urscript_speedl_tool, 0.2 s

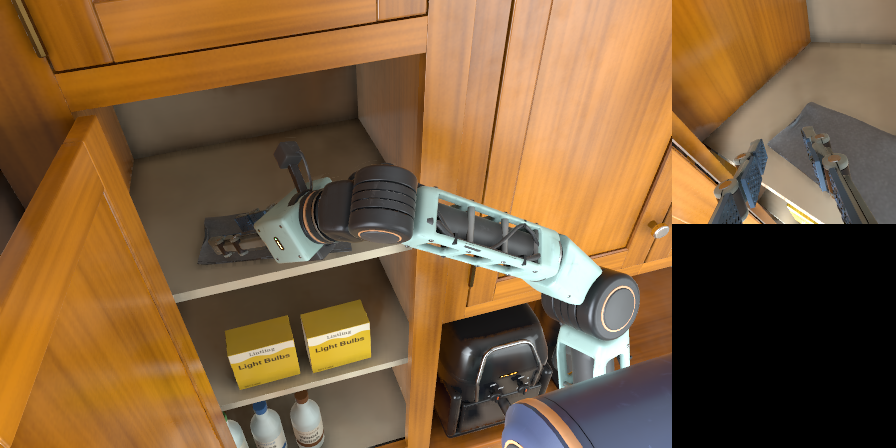R -176 448 530, -72 50 48, 55 0 84, 43. Camera 2070, -5 64 77, 100 7 0

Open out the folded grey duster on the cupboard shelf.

speedl(in_tool([-0.061, 0.022, 0.096, 0.00, 0.00, 0.00]), a=5)
rq_move(188)
